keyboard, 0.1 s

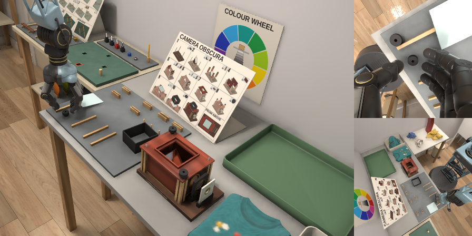R -359 705 997, 0 100 0, 97 0 25, 35, tips 0 -31 176, 30 28 178, 0 28 178, -30 28 178. Camera 768, 6 59 81, 100 -10 0

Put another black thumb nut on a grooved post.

> f6 x1
